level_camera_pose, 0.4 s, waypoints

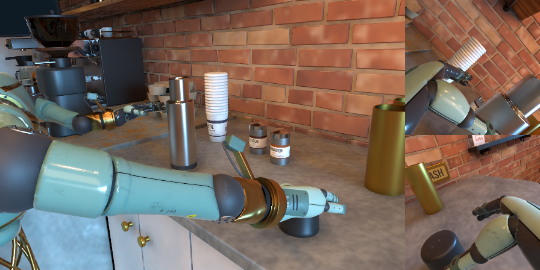R 151 255 461, 24 50 83, 96 0 -27, 81, tips 13 -10 103, 18 89 104, 3 90 105. L -147 183 886, 93 -9 -35, -35 0 -94, 81, tips 13 10 103, 18 -89 104, 3 -89 105. Camera 1333, -1 29 96, 100 4 0
R538564365524550583596500473081t500500500i500500500m500500500 L463546472593491465465500406081t500500500i500500500m500500500

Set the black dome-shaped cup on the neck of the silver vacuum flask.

R542576382524550583596500473081 L484545463593492465465500406081
